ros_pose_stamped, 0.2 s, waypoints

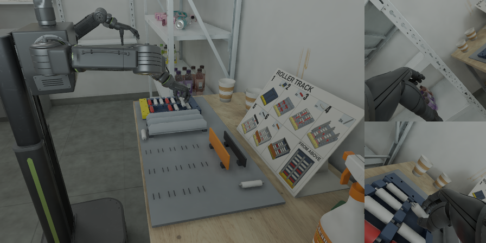R 570 -9 62, 14 -1 -99, 99 -9 14, 13, tips 13 28 105, 20 53 105, 6 54 105, -9 36 47, -18 35 43. L 389 441 280, 31 0 -95, -95 0 -31, 81, tips 13 10 103, 18 -89 104, 3 -90 105, -11 -90 102, -24 -88 86. Base. Camera 252 -1100 541, 25 85 -46, 96 -28 0
right_pose: {position: {x: 0.5704, y: -0.0088, z: 0.0623}, orientation: {x: 0.737, y: 0.672, z: 0.048, w: 0.049}}
right_gripper: {position: 0.0132}
right_thumb: {thumb_x: 0.0126, thumb_y: 0.0276, thumb_z: 0.1045}
right_index: {index_x: 0.0203, index_y: 0.0532, index_z: 0.1050}
right_middle: {middle_x: 0.0055, middle_y: 0.0536, middle_z: 0.1050}
right_ring: {ring_x: -0.0089, ring_y: 0.0357, ring_z: 0.0468}
right_little: {little_x: -0.0182, little_y: 0.0348, little_z: 0.0431}
left_pose: {position: {x: 0.3895, y: 0.4411, z: 0.2800}, orientation: {x: -0.699, y: 0.698, z: -0.110, w: 0.112}}
left_gripper: {position: 0.0806}
left_thumb: {thumb_x: 0.0127, thumb_y: 0.0103, thumb_z: 0.1033}
left_index: {index_x: 0.0177, index_y: -0.0890, index_z: 0.1043}
left_middle: {middle_x: 0.0033, middle_y: -0.0895, middle_z: 0.1052}
left_ring: {ring_x: -0.0106, ring_y: -0.0901, ring_z: 0.1021}
left_little: {little_x: -0.0237, little_y: -0.0879, little_z: 0.0857}
base: {forward: 0.0000, left: 0.0000, turn_left: 0.000}

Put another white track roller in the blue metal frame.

right_pose: {position: {x: 0.5697, y: -0.0106, z: 0.0546}, orientation: {x: 0.744, y: 0.664, z: 0.019, w: 0.072}}
right_gripper: {position: 0.0002}
right_thumb: {thumb_x: 0.0146, thumb_y: 0.0396, thumb_z: 0.1005}
right_index: {index_x: 0.0188, index_y: 0.0480, index_z: 0.1033}
right_middle: {middle_x: 0.0052, middle_y: 0.0482, middle_z: 0.1031}
right_ring: {ring_x: -0.0086, ring_y: 0.0354, ring_z: 0.0468}
right_little: {little_x: -0.0179, little_y: 0.0347, little_z: 0.0432}
left_pose: {position: {x: 0.3896, y: 0.4412, z: 0.2799}, orientation: {x: -0.699, y: 0.698, z: -0.111, w: 0.112}}
left_thumb: {thumb_x: 0.0126, thumb_y: 0.0103, thumb_z: 0.1033}
base: {forward: 0.0007, left: -0.0008, turn_left: -0.001}
